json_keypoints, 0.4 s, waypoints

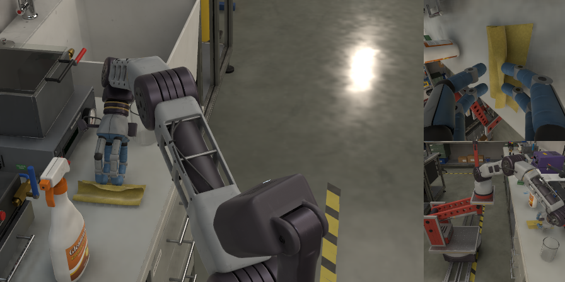R 697 -448 888, -4 71 -70, 4 -70 -71, 22, tips 18 -19 146, 18 18 146, -18 19 146, -18 -19 147. Camera 213 774 1904, 16 -80 -58, -98 -18 -1
{"arm": {"points": [701.8, -533.9, 971.6, 695.6, -433.8, 902.5, 697.5, -462.8, 872.8], "thumb": [18.4, -19.1, 146.4], "index": [18.4, 18.4, 146.5], "middle": [-18.4, 18.9, 146.5], "ring": [-18.4, -19.0, 146.6]}}

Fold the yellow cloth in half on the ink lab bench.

{"arm": {"points": [701.2, -544.5, 1005.4, 696.1, -456.8, 920.2, 698.7, -495.9, 893.1], "thumb": [18.3, -22.5, 146.4], "index": [18.4, 21.4, 146.4], "middle": [-18.4, 22.2, 146.5], "ring": [-18.4, -22.3, 146.7]}}
